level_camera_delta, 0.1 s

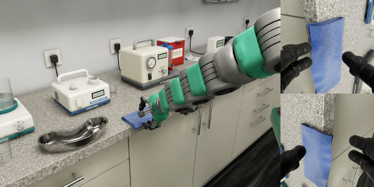R 147 413 823, -49 76 44, 56 65 -50, 59, tips 0 -39 145, 12 38 147, -12 38 147. L 7 421 738, -41 64 65, -34 -77 54, 41, tips 0 29 146, 12 -29 147, -12 -29 147. Camera 473, -1 41 91, 100 2 0

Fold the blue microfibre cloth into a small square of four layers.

R501499501500500499501t500501500i500500500m500501500 L502497497500501499499t500500499i500501500m500500500
